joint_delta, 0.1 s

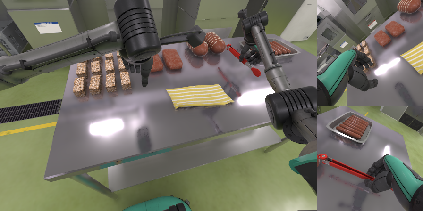R joints 61 40 -13 57 1 -90 82, 607 -602 80, 24 -3 -97, -10 -99 1, 6, tips 15 35 123, 20 55 125, 4 56 124, -13 67 121, -27 77 109. L joints 91 15 -75 111 42 -102 81, 469 -74 172, 14 -1 -99, -99 5 -14, 42, tips 15 -18 124, 21 -75 126, 4 -75 126, -13 -75 121, -27 -78 110. Torso joints 230. Camera 140 -22 427, 61 -20 -76, -27 -96 4

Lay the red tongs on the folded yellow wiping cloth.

R431538525632573475434494t503524490i500483493m501492496r500498500l500500500 L500501500501500500500501t500501500m500500500l500500500
